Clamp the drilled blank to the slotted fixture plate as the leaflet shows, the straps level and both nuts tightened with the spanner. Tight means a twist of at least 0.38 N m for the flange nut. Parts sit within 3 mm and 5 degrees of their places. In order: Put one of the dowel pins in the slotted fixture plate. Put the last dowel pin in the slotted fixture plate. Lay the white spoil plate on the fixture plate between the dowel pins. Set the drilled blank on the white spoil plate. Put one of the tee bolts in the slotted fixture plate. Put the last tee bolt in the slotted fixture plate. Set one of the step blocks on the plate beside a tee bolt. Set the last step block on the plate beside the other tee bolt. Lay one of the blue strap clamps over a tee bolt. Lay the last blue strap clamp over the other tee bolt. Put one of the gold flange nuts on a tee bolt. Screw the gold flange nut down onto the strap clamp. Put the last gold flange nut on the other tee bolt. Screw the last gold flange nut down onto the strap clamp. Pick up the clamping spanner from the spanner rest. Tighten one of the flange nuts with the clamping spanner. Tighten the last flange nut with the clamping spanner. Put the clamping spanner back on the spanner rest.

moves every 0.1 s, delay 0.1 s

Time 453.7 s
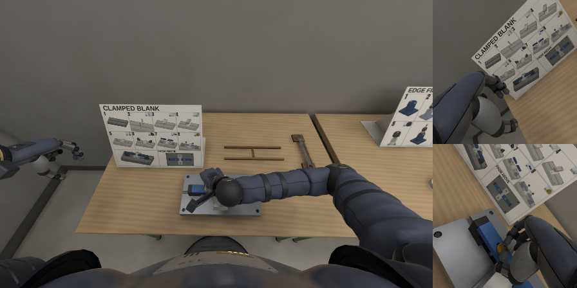C554 R490648308497600500461499592005t517532606i518560609m507545563r490542556l478542551e581604294 L390600307500600500483500401049t515485624i524422625m506421625r490460566l479461560e365555206

R500501499500517499500e483511496
R500501500500510499500
hold
R501500500500501500500
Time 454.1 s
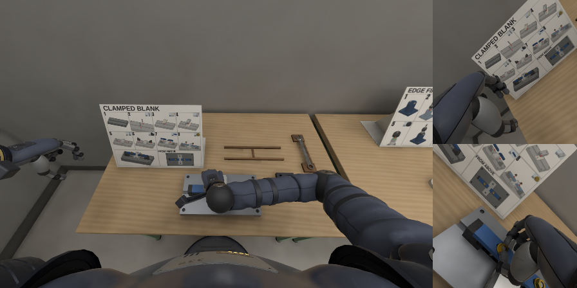C554 R490648308498600500480499598005t517532606i518560608m507545563r490542556l478542551e577607293 L390601307500600500483500401049t515485624i524422625m506421625r490460566l479461560e365555206

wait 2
Rt500504498i501494497r500501500
Rt500501499i500498499r500501500
Rt500499500i500501500r500499500
Rt500497500i500502500r500499500
Rt500496502i500504500
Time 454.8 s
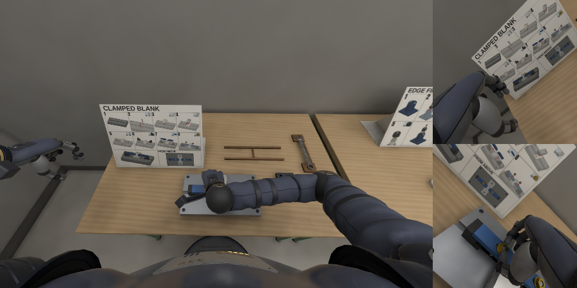C554 R490648308498600500481499598007t517531606i518561609m507545563r490542556l478542551e577607293 L390601307500600500483500401049t515485624i524422625m506421625r490460566l479461560e365555206

Rt500495501i500505500
Rt500494501i499508500m500499505r500500503l501498502
Ri499506499m500498507r500499504l500499503
R500500500t500498499m500498508r500499507l500499504
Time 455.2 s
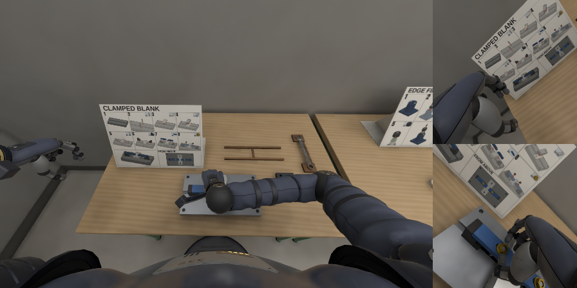C554 R490648308498600500481499598016t517525608i517569608m507543567r490541559l478541553e577607293 L390601307500600500483500401049t515485624i524422625m506421625r490460566l479461560e365555206

Rm500500506l500499503
Rr500499504l501498504
Rm500501502r500500502
R500500500500498500500r500500502l501499503
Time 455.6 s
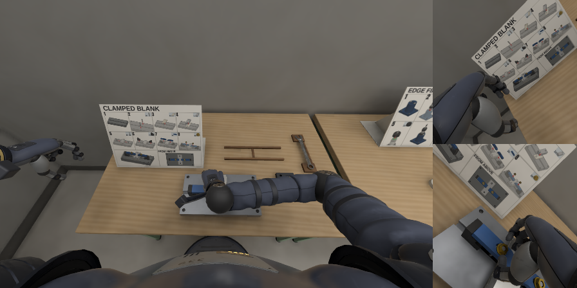C554 R490648308498600500481499598017t517524607i517570608m507543573r490540564l479539557e577607292 L390601307500600500483500401049t515485624i524422625m506421625r490460566l479461560e365555206

R500499500500492500500m500500501
R500498501500483500500
R500498501500469500500e525475512
R499498501500457500500
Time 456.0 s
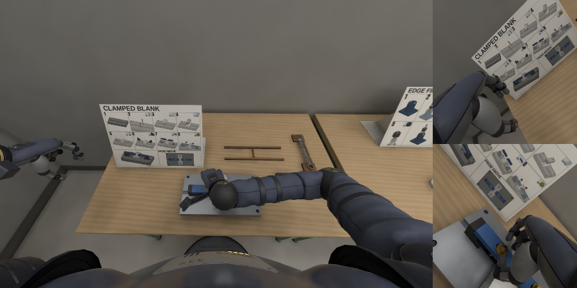C554 R490647308498600500456499590017t517524607i517570608m507543574r490540566l479539559e583601295 L390601307501600500483500401049t515485624i524422625m506421625r490460566l479461560e365555206

R500498501500452500500
R500499501499451501500e522454520
R499500500499452501500
R499499500499453501500
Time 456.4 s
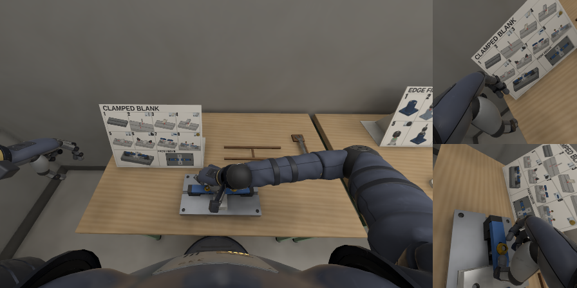C554 R489647308499600499408500539017t517524607i517570608m507543574r490540566l479539559e591583304 L390600307500600500483500401049t515485624i524422625m506421625r490460566l479461560e365555206

R498498500499460501500
R499498502499468501500
R500500501500472500500
R499500502500472500500e483485510
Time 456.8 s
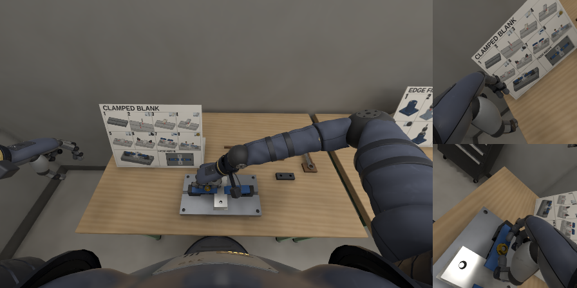C554 R489647308500600498401500488017t517524607i517570608m507543574r490540566l479539559e585564313 L390600307500600500483500401049t515485624i524422625m506421625r490460566l479461560e365555206

R499500500500470500500e491514500
R499500498499468500500e494530495
R500501498499468500500
R499503499500469500500
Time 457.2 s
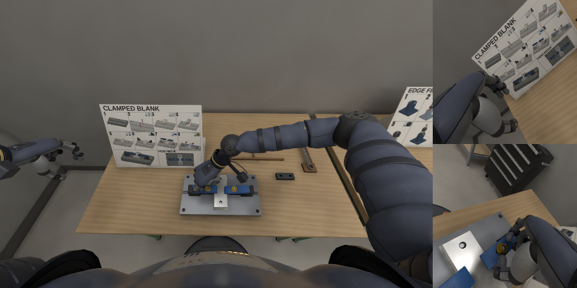C554 R489647308501600498413500450017t517524607i517570608m507543574r490540566l479539559e582570313 L390601307500600500483500401049t515485624i524422625m506421625r490460566l479461560e365555206

R499503500500475500500
R499502499500487500500
R500501500500496500500
hold
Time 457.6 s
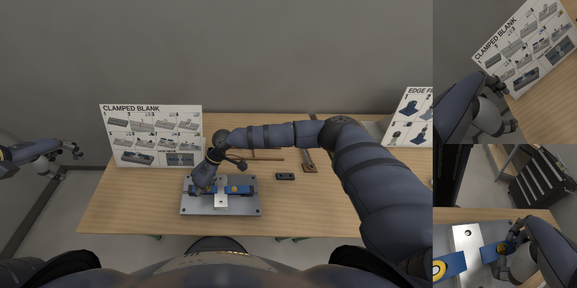C554 R489648308501600498431499427017t517524607i517570608m507543574r490540566l479539559e575574314 L390601307501600500483500401049t515485624i524422625m506421625r490460566l479461560e365555206

hold
hold
Rt500503500i500498500
Rt500505500i500495500
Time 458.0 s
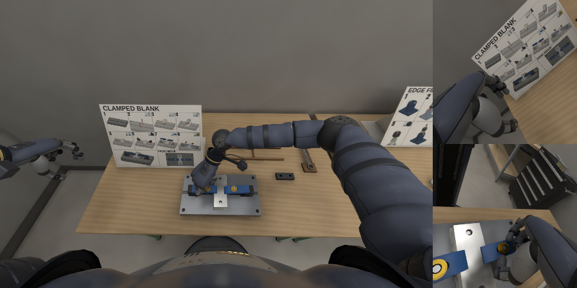C554 R489648308501600498431499428016t517525607i517569608m507543574r490540566l479539559e575574314 L390601307500600500483500401049t515485624i524422625m506421625r490460566l479461560e365555206

hold
Ri500495500
Ri500495500
Rt500501500i500495500
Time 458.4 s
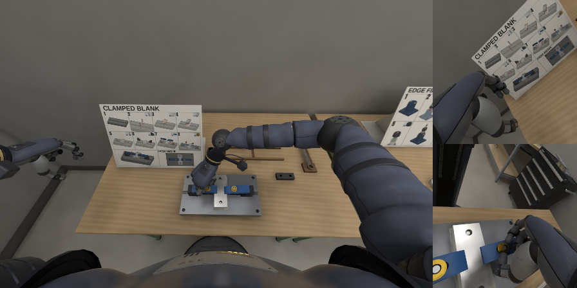C554 R489648308501600498431499428009t517529607i518563608m507543574r490540566l479539559e575574314 L390600307500600500483500401049t515485624i524422625m506421625r490460566l479461560e365555206

Rt501502500i501495500
Rt501503500i501495500
Rt500504500i500500499
Rt500501499i500498499
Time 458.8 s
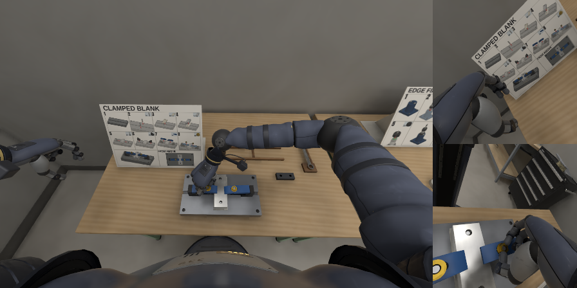C554 R489648308501600498431499428005t518531607i518560608m507543574r490540566l479539559e575574314 L390601307500600500483500401049t515485624i524422625m506421625r490460566l479461560e365555206

Rt500503497i500496497m500500498r500500498l500501499
Rt500504497i501493497m500500497r500500497l501500497
Rm500500497
Rt500505498i501493497m500500497r500500497l501500497
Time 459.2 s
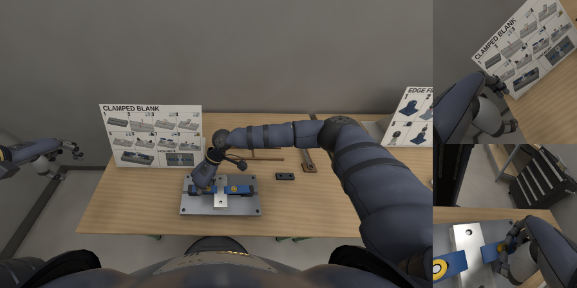C554 R489648308501600498431499428005t518532606i518560608m507543572r490540563l479539557e575574314 L390601307500600500483500401049t515485624i524422625m506421625r490460566l479461560e365555206

Rm500500497r500500497
Rm500500497l500500498
Rm500500497r499500497l500500498
hold
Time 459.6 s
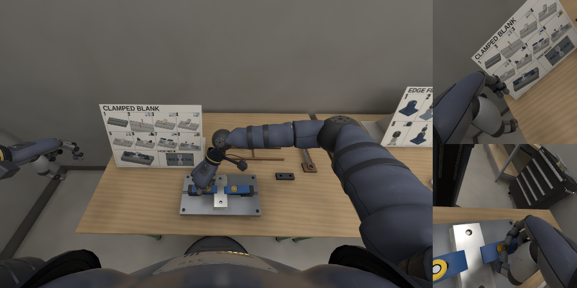C554 R489648308501600498431499428004t518532606i518560608m507544568r490540560l479539554e575574314 L390601307500600500483500401049t515485624i524422625m506421625r490460566l479461560e365555206

R500500500500506500500m500500497r500501497l500501498
R500500500500514500500e510495499
R501500500500519500500i501492496m500500497r500501498
R501500500500519500500m500501498r499501499l500501499
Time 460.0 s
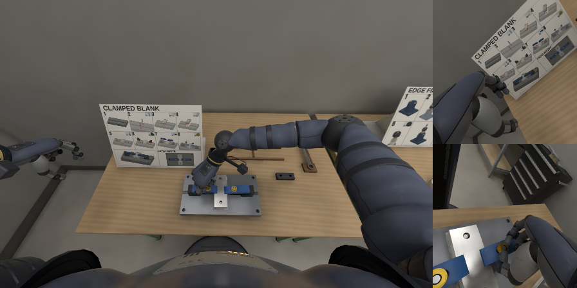C554 R489648308501600498420499441004t517532606i518560608m507544565r490541557l479540552e578572314 L390600307500600500483500401049t515485624i524422625m506421625r490460566l479461560e365555206

R500500501500519500500
R500500500500519500500
R500500500500519501500m500501499r500501499l500501499
R500500500500519501500e508492499
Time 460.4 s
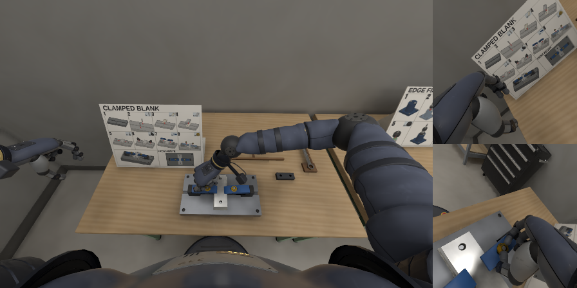C554 R489648308500600497406499465005t517532606i518560608m507545563r490542557l478541551e583570313 L390600307500600500483500401049t515485624i524422625m506421625r490460566l479461560e365555206

R500500501500519500500
R501500501500519500500
R501500500500519500500
R501501500500520500500
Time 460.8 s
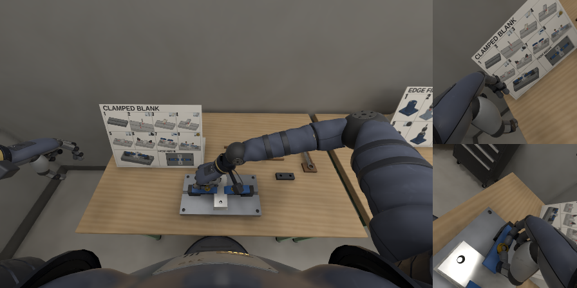C554 R489648308499600498400499493005t517532606i518560608m507545562r490542556l478542551e586569312 L390600307500600500483500401049t515485624i524422625m506421625r490460566l479461560e365555206

R501501500500520500500
R501501500500519500500
R501500500500519500500
R500500500500520500500
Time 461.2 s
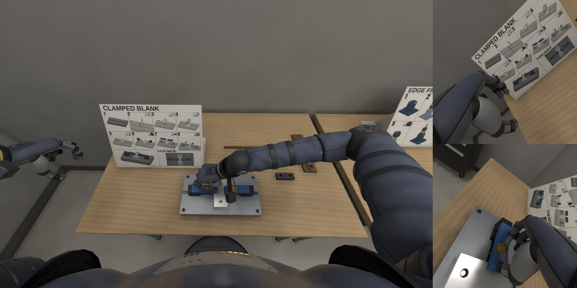C554 R489648308498600498402499518005t517532606i518560608m507545562r490542556l478542551e590576308 L390600307500600500483500401049t515485624i524422625m506421625r490460566l479461560e365555206

R500501500500520499500
R500501500500519499500
R501501500500519500500
R501501500500519500500
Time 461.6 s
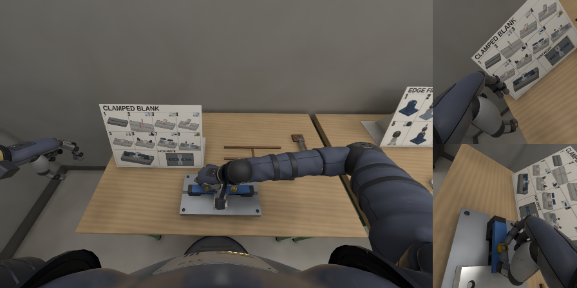C554 R489648308498600498413499548005t517532606i518560608m507545562r490542556l478542551e592588301 L390600307500600500483500401049t515485624i524422625m506421625r490460566l479461560e365555206

R501501500500519500500
R500501499501518500500e493516493
R500501500501512499500
R500501500500505499500
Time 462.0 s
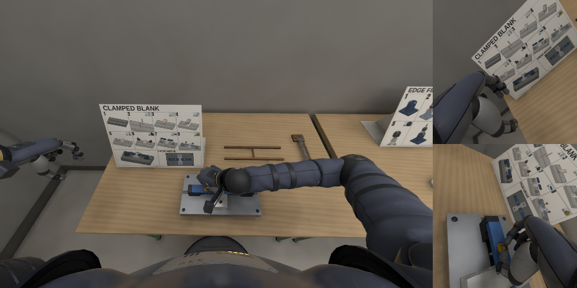C554 R489648308497600499426499567005t517532606i518560608m507545562r490542556l478542551e590593298 L390600307500600500483500401049t515485624i524422625m506421625r490460566l479461560e365555206

hold
hold
R500501500500507500500
R501501500500514500500
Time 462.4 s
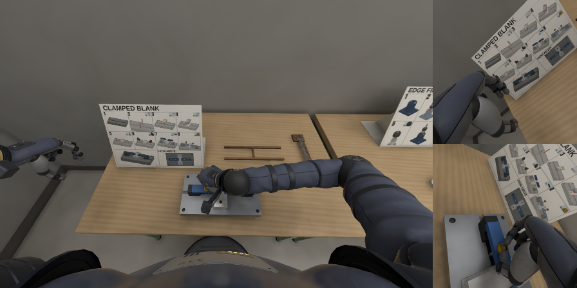C554 R490648308498600499428499570005t517532606i518560608m507545562r490542556l478542551e589594298 L390600307500600500483500401049t515485624i524422625m506421625r490460566l479461560e365555206

R501500499500517500500
R500501499500517500500
R500501500500518500500
R501501500500518499500
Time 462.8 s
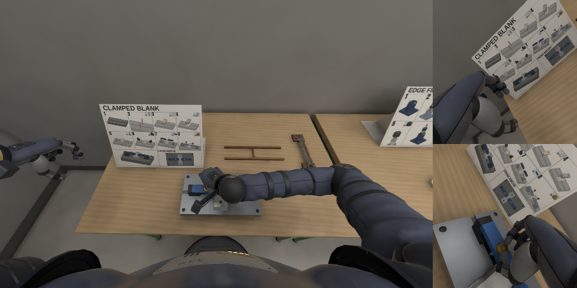C554 R490648308497600499451499587005t517532606i518560608m507545562r490542556l478542551e585602294 L390600307500600500483500401049t515485624i524422625m506421625r490460566l479461560e365555206

R501501500500517499500e485511496
R500501500500517499500
R500501500500517500500
R501501499500517500500
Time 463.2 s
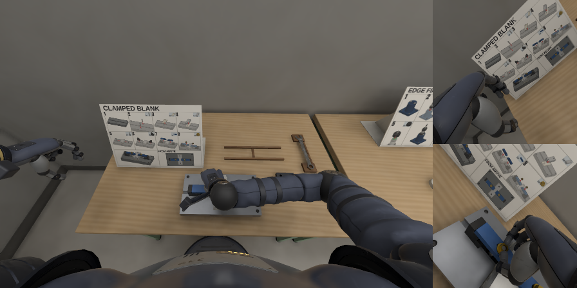C554 R490648308497600500475499597005t517532606i518560608m507545562r490542556l478542551e579607291 L390600307500600500483500401049t515485624i524422625m506421625r490460566l479461560e365555206

R501501499500518499500
R500501499500518499500
R500501499500517500500e482509496
R500501500500516500500
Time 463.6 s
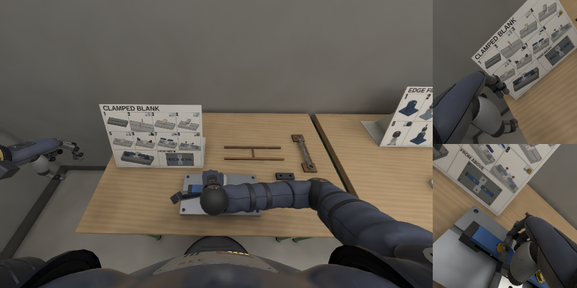C554 R490648308497600501501499600005t517532606i518560608m507545562r490542556l478542551e571612289 L390600307500600500483500401049t515485624i524422625m506421625r490460566l479461560e365555206

R500501500500510499500
hold
hold
Rt501503499i501494497
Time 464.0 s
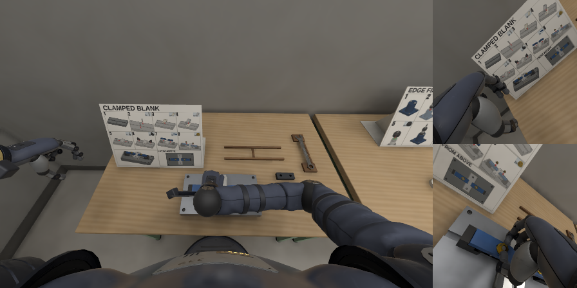C554 R490648308498600501510499599005t517532606i518560608m507545562r490542556l478542551e568613288 L390600307500600500483500401049t515485624i524422625m506421625r490460566l479461560e365555206

Rt500501499i500498499
Rt500499500i500501500
Rt500497500i500502500
Rt500496502i500503500
Rt500495501i500504500
Rt500493501i499508500m500499505r500500503l500499504
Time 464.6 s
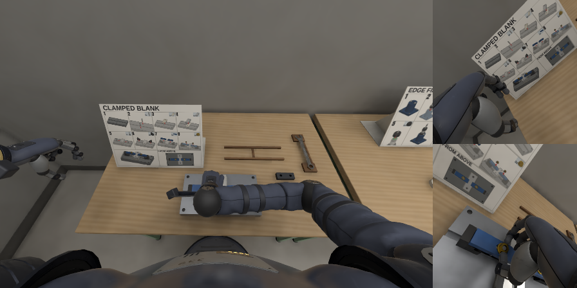C554 R490648308498600501510499600011t517528608i518563608m507545562r490542556l478542551e568613288 L390600307500600500483500401049t515485624i524422625m506421625r490460566l479461560e365555206

Rt500496500m500498507r500499504l500499503
Rt500498499m500499508r500498507l501498506
Rm499500506r500500504l500499503
Rm499500505r500500504l500500503
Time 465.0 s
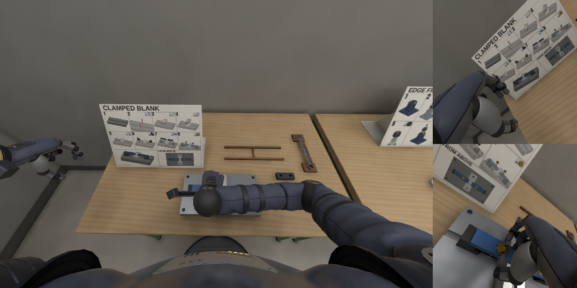C554 R490648308498600501510499600017t517524607i517570608m507544571r490541562l478540556e568613288 L390600307500600500483500401049t515485624i524422625m506421625r490460566l479461560e365555206

R500499500r500500502l500500502
R500498500500499500500m500500502r500500502
R500498500500492501500r500500502
R500498501500483501500l501500501
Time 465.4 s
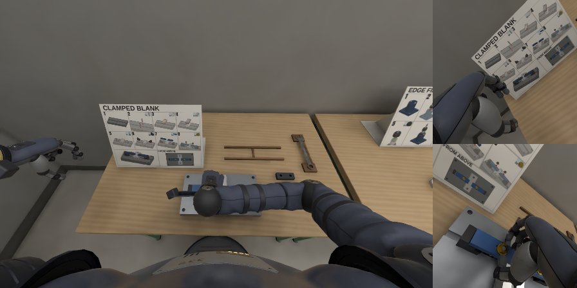C554 R490648308498600501508499600017t517524606i517570608m506544574r490541564l478540558e568613288 L390600307500600500483500401049t515485624i524422625m506421625r490460566l479461560e365555206

R500498501500469500500r500499501e530479513
R500498501500457500500
R500498501500452500500l500499501
R500499500499451501500e536460517
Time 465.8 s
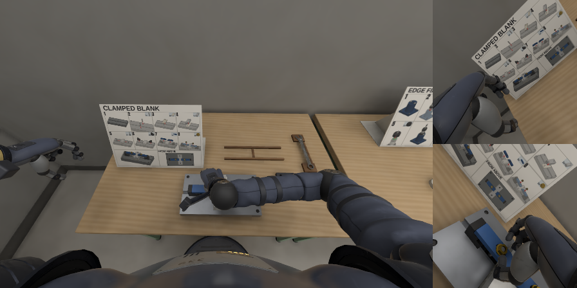C554 R490647308499600500451499587018t517524606i517570608m506544574r490540566l479539559e584602294 L390600307500600500483500401049t515485624i524422625m506421625r490460566l479461560e365555206

R499500500499451501500
R499500501499452501500
R499499500499454501500e506451525
R499499500499456501500
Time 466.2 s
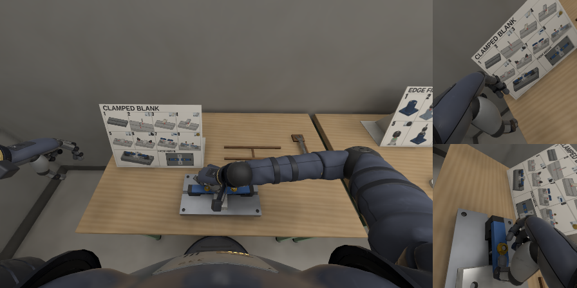C554 R489647308500600498406500534018t517524606i517570608m506544574r490540566l478539560e591583304 L390600307500600500483500401049t515485624i524422625m506421625r490460566l479461560e365555206

R499499501499460501500
R499499502500466501500
R499499502500469500500e481476515
R499500500500467500500e485500506
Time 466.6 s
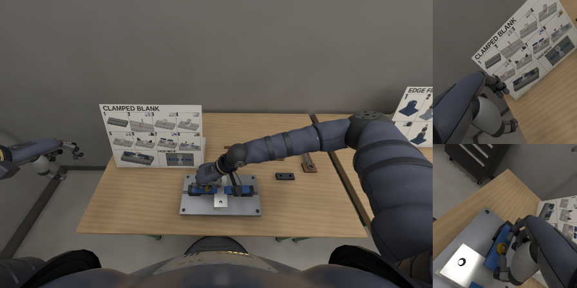C554 R489647308500600498402500481018t517524606i517570608m506544574r490540566l478539560e585566313 L390601307500600500483500401049t515485624i524422625m506421625r490460566l479461560e365555206

R499500499499464500500e487519500
R499500498499462501500
R499500498499458501500
R498500499500453500500
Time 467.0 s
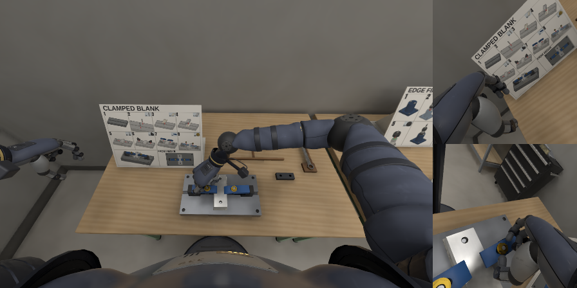C554 R489647308501600498427499432018t517524606i517570608m506544574r490540566l478539560e576574314 L390600307500600500483500401049t515485624i524422625m506421625r490460566l479461560e365555206

R498501499500451500500e456502509
R498502498500453500500
R500502499500459499500
R501502499501468499500
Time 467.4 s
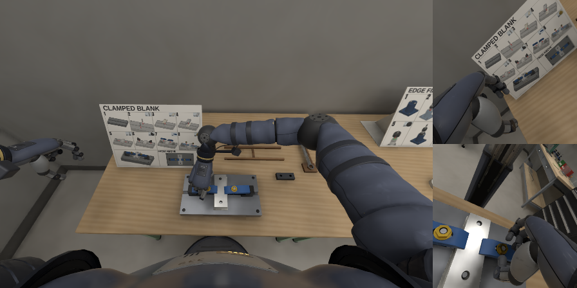C554 R489648307502600498486498401018t517524606i517570608m506544574r490540566l478539560e559575317 L390601307500600500483500401049t515485624i524422625m506421625r490460566l479461560e365555206

R501502500501482500500e482496502
hold
hold
hold
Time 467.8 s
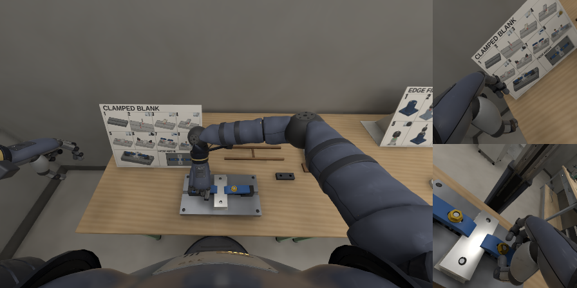C554 R488648307502600499502499400018t517524606i517570608m506544574r490540566l478539560e555574317 L390600307500600500483500401049t515485624i524422625m506421625r490460566l479461560e365555206

Rt500505500i500495500
hold
Ri500494500
Ri501494500
Rt500501500i501494500
